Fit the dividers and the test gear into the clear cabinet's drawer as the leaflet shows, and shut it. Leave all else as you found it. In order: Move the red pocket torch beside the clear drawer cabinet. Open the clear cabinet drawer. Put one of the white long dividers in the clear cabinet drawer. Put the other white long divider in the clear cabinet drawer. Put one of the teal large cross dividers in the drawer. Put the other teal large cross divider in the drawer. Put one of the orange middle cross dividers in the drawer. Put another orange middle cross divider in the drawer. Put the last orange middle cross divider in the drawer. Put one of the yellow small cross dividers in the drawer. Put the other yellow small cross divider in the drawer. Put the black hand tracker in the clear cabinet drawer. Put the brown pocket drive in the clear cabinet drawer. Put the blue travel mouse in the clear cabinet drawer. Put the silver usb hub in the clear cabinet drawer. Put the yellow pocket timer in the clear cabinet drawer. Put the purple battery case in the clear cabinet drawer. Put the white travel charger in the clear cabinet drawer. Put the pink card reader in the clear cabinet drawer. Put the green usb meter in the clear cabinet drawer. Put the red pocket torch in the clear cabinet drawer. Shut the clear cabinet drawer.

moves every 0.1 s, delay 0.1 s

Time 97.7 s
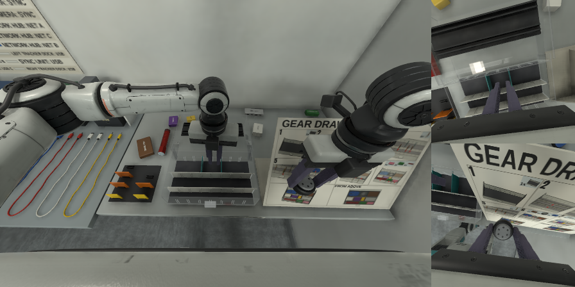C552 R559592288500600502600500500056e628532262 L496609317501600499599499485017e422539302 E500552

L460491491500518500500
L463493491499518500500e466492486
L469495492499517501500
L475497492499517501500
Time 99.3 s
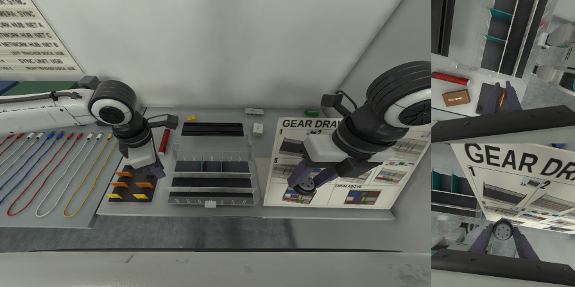C552 R559592288500600502600500500056e628532262 L455605303499600499535499406017e383536280 E500552

L480504493500517500500
L478506494500516500500
L476512496500515501500
L477518498499513501500e488501482
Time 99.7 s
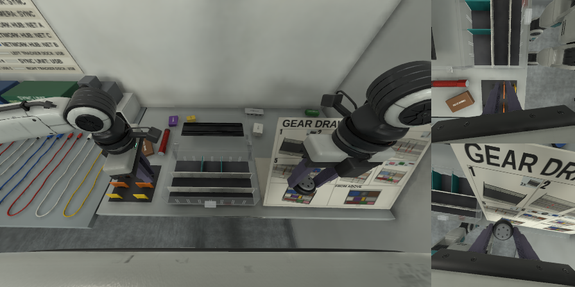C552 R559592288500600502600500500056e628532262 L448607301500600499513499401017e376536271 E500552

L483522499499508500500
L489523500
L494518500
L498511500
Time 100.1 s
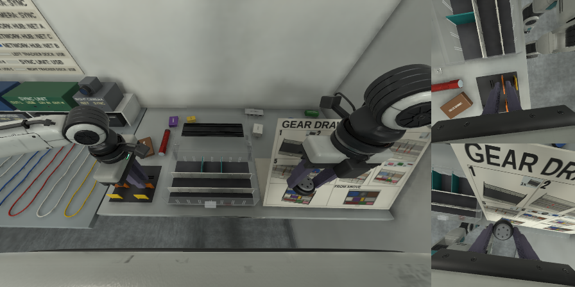C552 R559593288500600502600500500056e628532262 L439617300499600498497498400017e372539265 E500552

L500508500
L500508501
L500508500
L500508500
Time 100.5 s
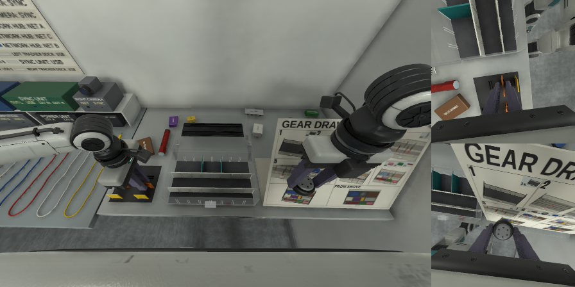C552 R559593288500600502600500500056e628532262 L438621300499600499498499400017e372541265 E500552

hold
hold
L501500500500500500483
hold
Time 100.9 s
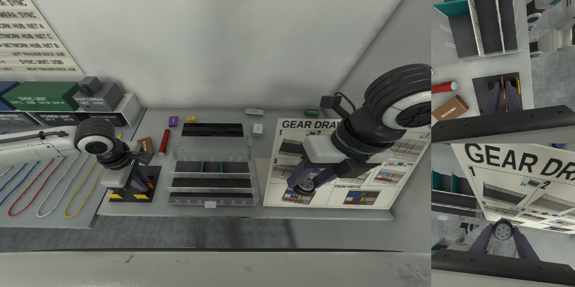C552 R559593288500600502600500500056e628532262 L438623300499600499498499400017e372542265 E500552

L500500500
hold
hold
hold
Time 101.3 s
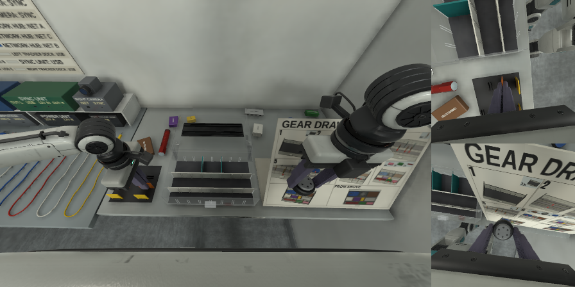C552 R559593288500600502600500500056e628532262 L439623300499600499498499400002e372542265 E500552

L500493500
L500486500501499500500
L503480500500496500500
L506477500500492500500
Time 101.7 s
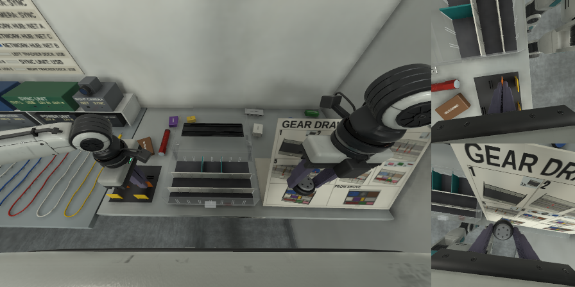C552 R559593288500600502600500500056e628532262 L439619300499600499499499400002e372541265 E500552

L507477500500490500500
L508479500500490500500
L510483501499488500500
L511487501499486500500
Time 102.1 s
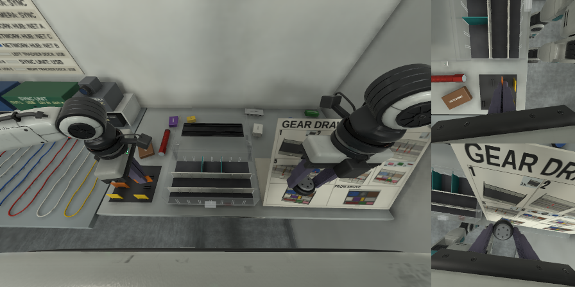C552 R559593288500600502600500500056e628532262 L442610300499600499514500401002e373538266 E500552

L512490502500485500500e507493512
L512492502500485500500
L512492501500485500500
L512492502500485500500
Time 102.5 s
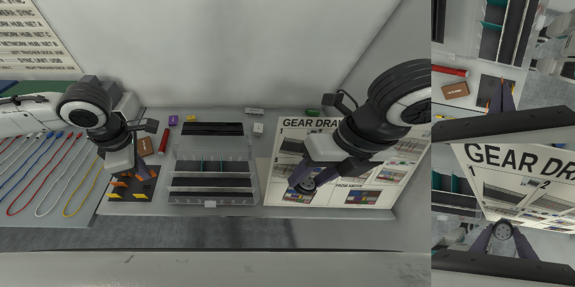C552 R559592288500600502600500500056e628531262 L447604301499600499537499407002e376534272 E500552

L513494501500485500500
L513495501500485500500
L513497502500484500500
L514498501500483499500
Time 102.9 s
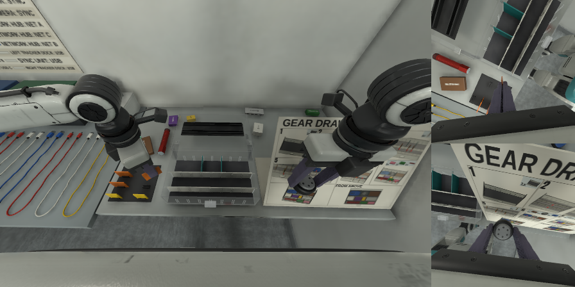C552 R559592288500600502600500500056e628531262 L452601301499600499558499418002e380533277 E500552

L515500500500483499500
L515501501500483500500
L515501501500482500500
L515500501500482500500
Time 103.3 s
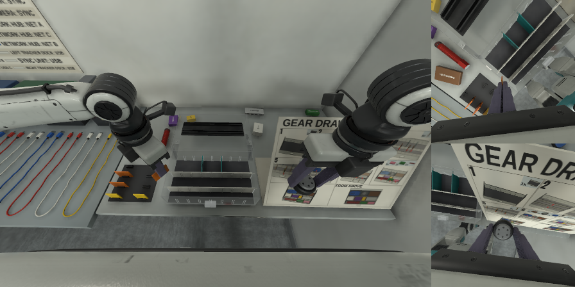C552 R559592288500600502600500500056e628531262 L459601302500600499577499437002e385534282 E500552

L515500501500483499500
L515501501500483499500
L515501501500483500500
L515501501500483500500
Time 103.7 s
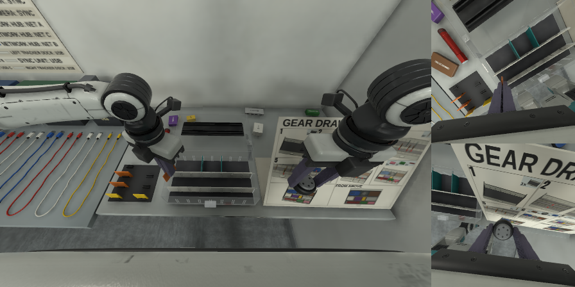C552 R559592288500600502600500500056e628531262 L465601302501600499591499460002e390534287 E500552

L515501501500483500500e514497510
L515501501500482500500
L514502501500482499500
L513503501500484499500
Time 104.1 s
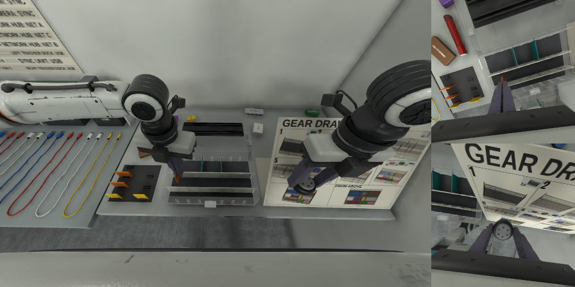C552 R559592288500600502600500500056e628532262 L471602303501600499599499486002e397534291 E500552

L511505501500491500500
L509508500500497500500
L507510500
L506510500
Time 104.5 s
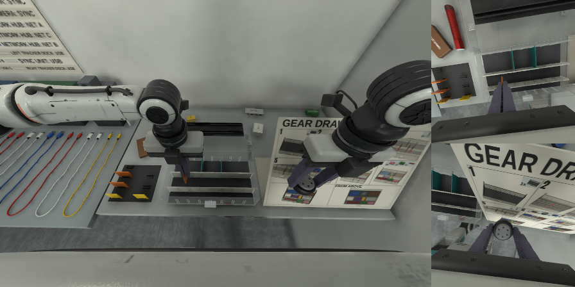C552 R559592288500600502600500500056e628532262 L476605303501600499600499498002e401536294 E500552

L504509500
L502508500
L501507500
L500506499
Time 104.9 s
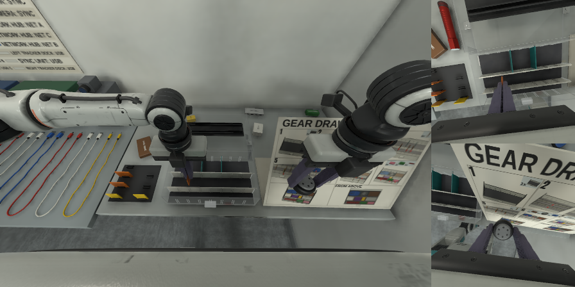C552 R559592288500600502600500500056e628532262 L477609303501600499600499498002e403538295 E500552

L500504499
hold
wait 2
L499500501
hold
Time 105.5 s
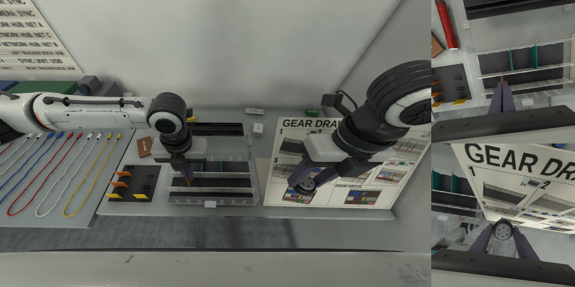C552 R559592288500600502600500500056e628532262 L478610303501600499600499498002e403539295 E500552

hold
L500501501
L500502501
L500504500
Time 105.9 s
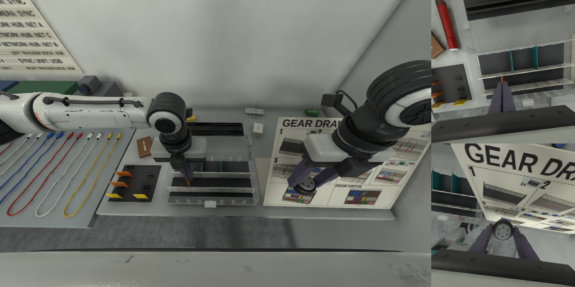C552 R559592288500600502600500500056e628532262 L477611303501600499600499498002e403539295 E500552

L500504500
L499505500
hold
L499506499
hold
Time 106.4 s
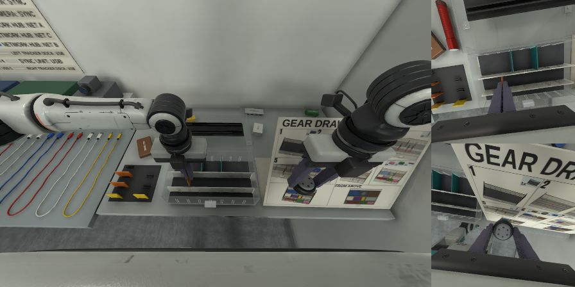C552 R559592288500600502600500500056e628532262 L477611304502600500600498498002e403539295 E500552

L498505499499500501500
hold
L498506499
hold
L498507499
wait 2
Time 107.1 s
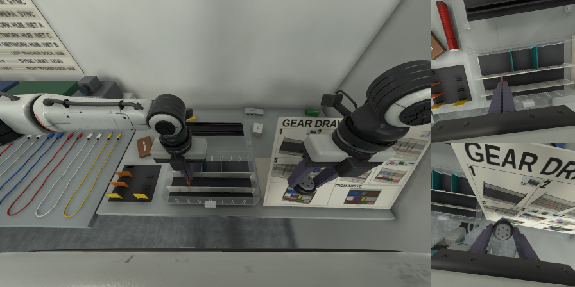C552 R559592288500600502600500500056e628532262 L477611304501600501600499497002e403539295 E500552

hold
L499504499
L500502499
L500501499
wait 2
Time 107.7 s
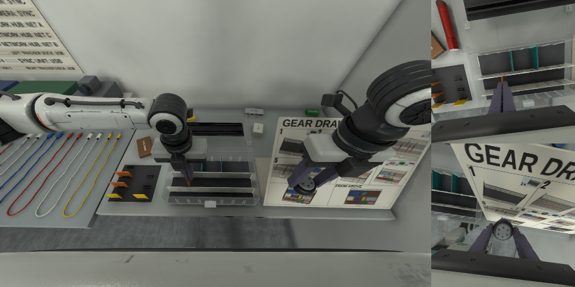C552 R559592288500600502600500500056e628532262 L477611303501600499600499498002e403539295 E500552

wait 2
L500502498
hold
L499503499
hold
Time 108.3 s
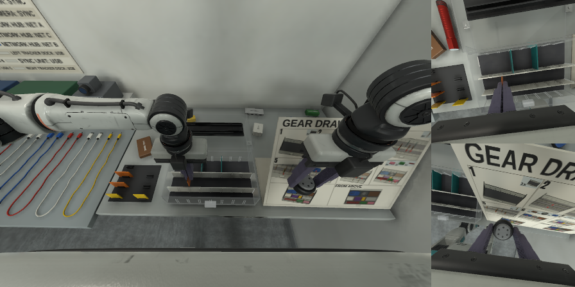C552 R559592288500600502600500500056e628532262 L477611303501600500600499498002e403539295 E500552

hold
hold
L499502499
hold
hold
L500502498
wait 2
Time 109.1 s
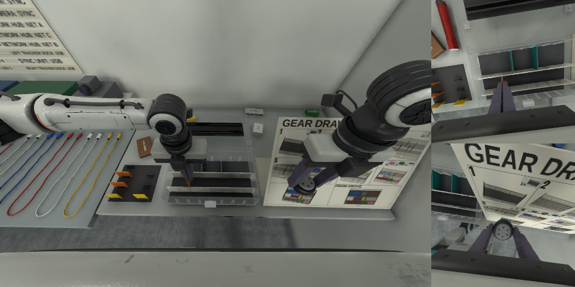C552 R559592288500600502600500500056e628532262 L477611303501600500600499498002e403539295 E500552

L500502499
L500502500
hold
hold
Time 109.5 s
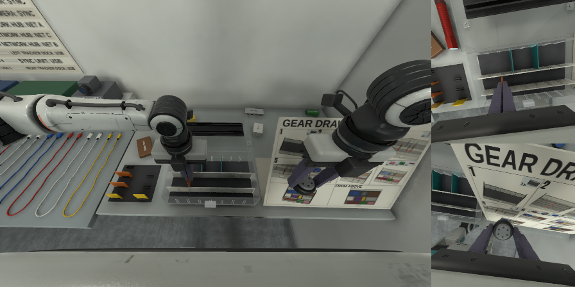C552 R559592288500600502600500500056e628532262 L477612303501600499600499498002e403540295 E500552

hold
L500501500
L500502500
hold
L499502499
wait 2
L498502500
hold
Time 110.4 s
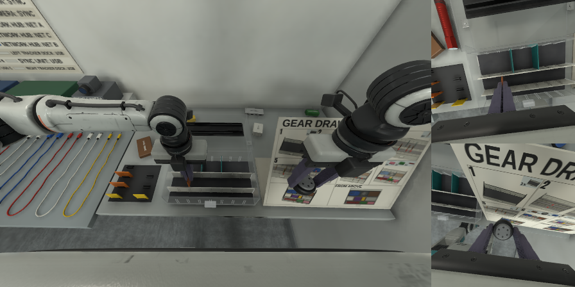C552 R559592288500600502600500500056e628532262 L477612303501600499600499498002e403540295 E500552

L499503499
L500502499
hold
hold
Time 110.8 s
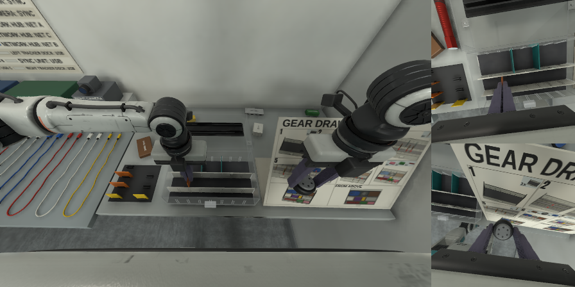C552 R559592288500600502600500500056e628532262 L477613303501600499600499498002e403540294 E500552

hold
L500503500
L500507500
L500510500
L500512500
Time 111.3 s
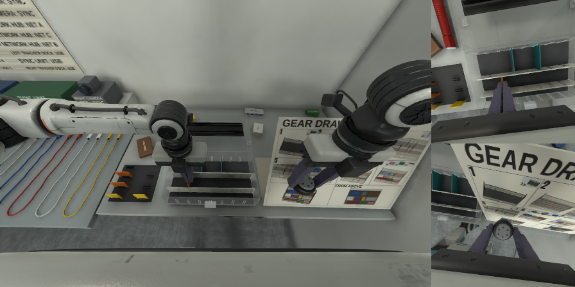C552 R559592288500600502600500500056e628532262 L477615303501600499600499498002e403541294 E500552

L500512500
L500512500
L500509500
L500506500e500500500
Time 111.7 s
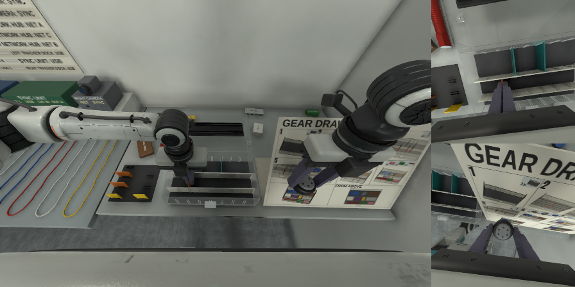C552 R559592288500600502600500500056e628532262 L477620303501600499600499498002e403544294 E500552

L500505501
L500505500
hold
L500505500
hold
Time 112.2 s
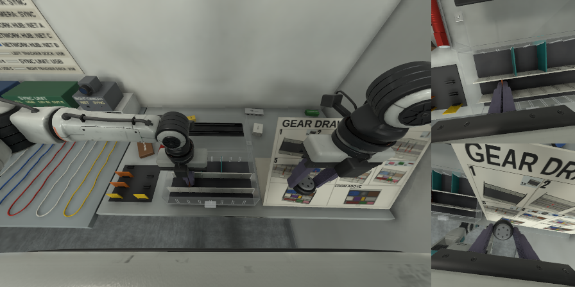C552 R559592288500600502600500500056e628532262 L477621303501600499600499498002e404544295 E500552

hold
L500503500
L500502500500500500514
L500501500500500500511
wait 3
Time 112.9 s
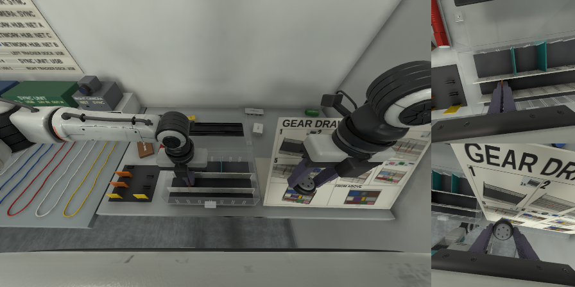C552 R559592288500600502600500500056e628532262 L477621303500600499600500498014e404544294 E500552

hold
L500500500
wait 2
L499484500
L497469500500501500504
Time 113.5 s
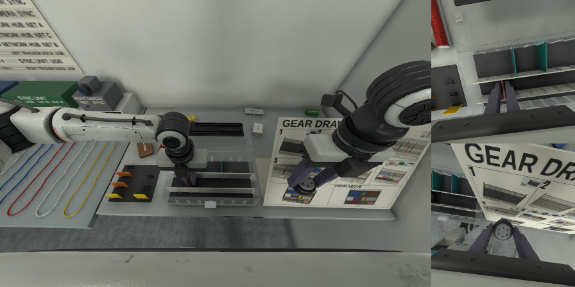C552 R559592288500600502600500500056e628532262 L477621303500600499600500498013e404544294 E500552

L494470500500506500500
L491480499500511500500
L489488499500513500500
L488491499500513500500
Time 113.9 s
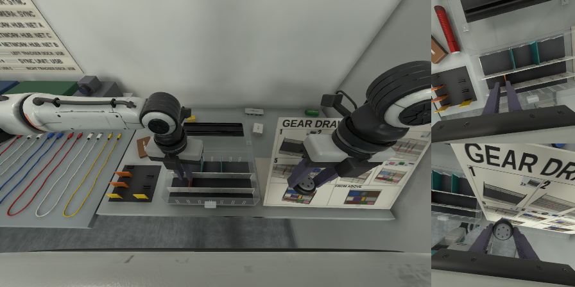C552 R559592288500600502600500500056e628532262 L475610303501600499599499489017e400539293 E500552

L488492499499514500500
L487493499499514500500
L486494499500513500500
L485495499500514500500e488493491
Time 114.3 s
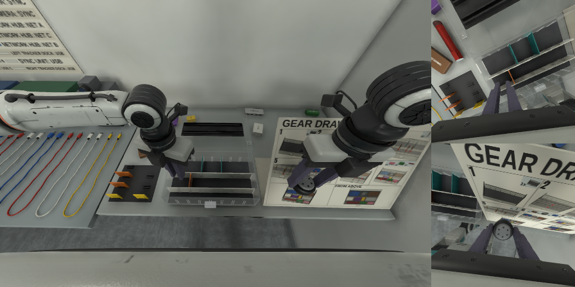C552 R559592288500600502600500500056e628532262 L469606302501600499594499466017e395537290 E500552

L482496500500515501500
L479498499500516501500
L478500499500516500500
L477501499500517500500
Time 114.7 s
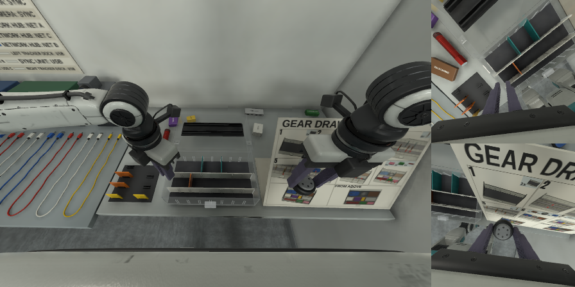C552 R559592288500600502600500500056e628532262 L460605302500600499583499445017e388535285 E500552

L476501499500517500500
L475501499500517500500
L476501499500517500500
L476501499500517501500
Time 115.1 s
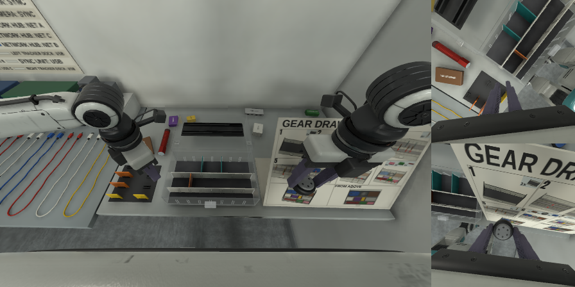C552 R559592288500600502600500500056e628532262 L450605301501600499566499425017e380535276 E500552

L476501499500517501500
L476501499500517501500
L476501499500516500500
L476501500500516500500
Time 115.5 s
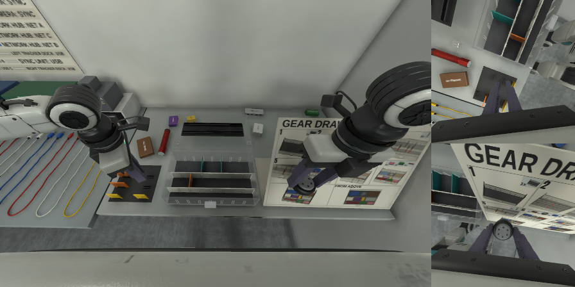C552 R559592288500600502600500500056e628532262 L440605301500600499544499410017e373535267 E500552

L476500500500517500500
L476501499500517501500
L474503499500517501500
L473506499500517500500
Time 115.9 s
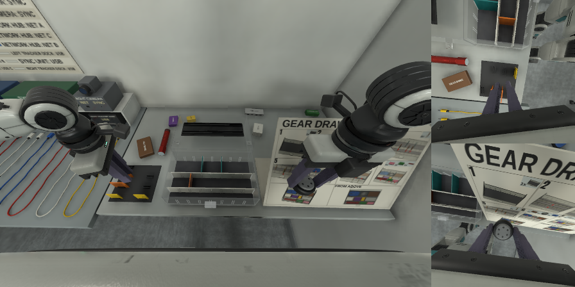C552 R559592288500600502600500500056e628532262 L429606300499600499520499402017e368535257 E500552

L473512500500515500500
L475518500500513500500
L481522500500508501500
L489524500
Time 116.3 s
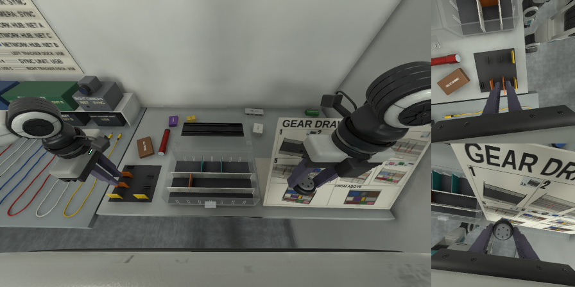C552 R559592288500600502600500500056e628532262 L418612300500600499499499400017e364536247 E500552

L495518500
L498511500
L500508500
L501508500
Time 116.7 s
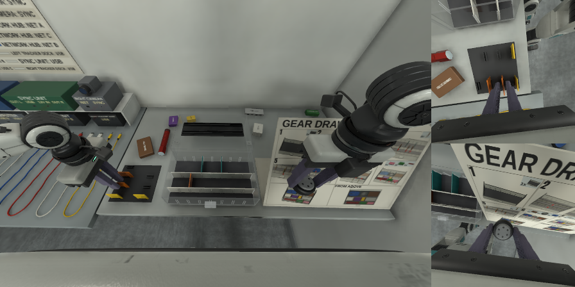C552 R559592288500600502600500500056e628532262 L416619300499600499498499400017e364537246 E500552

L501508500
L500508500
hold
L500501500
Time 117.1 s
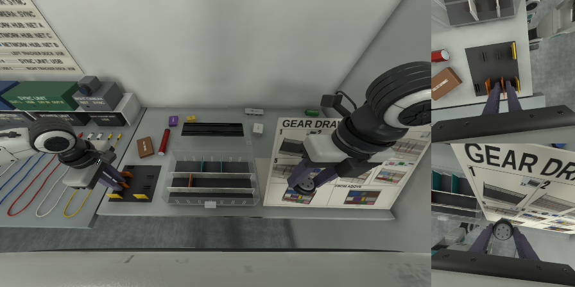C552 R559592288500600502600500500056e628532262 L416623300499600499498499400017e364538247 E500552

L500500500500500500483
hold
hold
hold
hold
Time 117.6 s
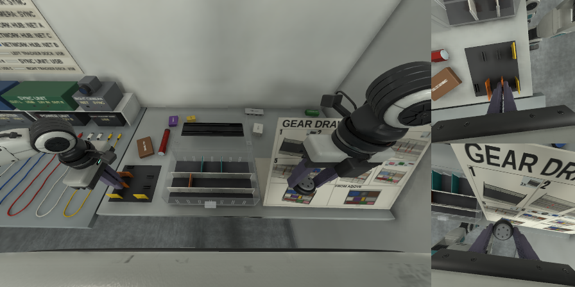C552 R559592288500600502600500500056e628532262 L416623300499600499498499400002e364538247 E500552

hold
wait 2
L500493500
L501486501
L503480500500496500500
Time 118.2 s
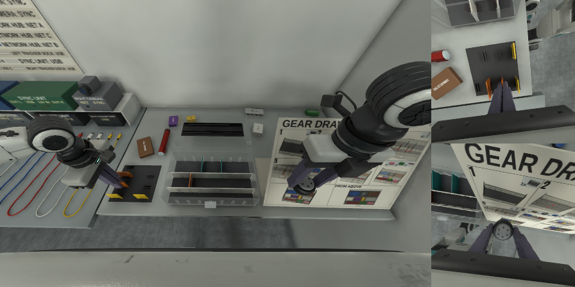C552 R559592288500600502600500500056e628532262 L416621300499600499498499400002e364538247 E500552

L506478499500491500500
L509478500500490500500e500492505
L514480500500490500500
L521483501500488500500
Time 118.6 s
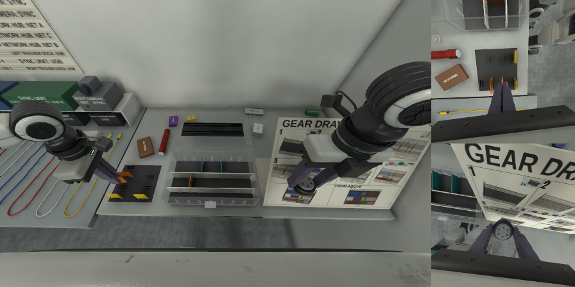C552 R559592288500600502600500500056e628532262 L419611300499600499510499401002e364536247 E500552

L527487501499486500500
L533490501499485499500
L536491501500485499500
L537492501500485500500
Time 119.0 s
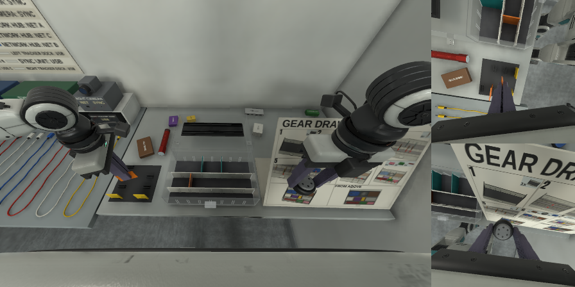C552 R559592288500600502600500500056e628532262 L430606301499600499528499404002e368534257 E500552

L538492501500484500500
L537493501500484500500
L535494501500485499500e522495530
L533496501500484499500
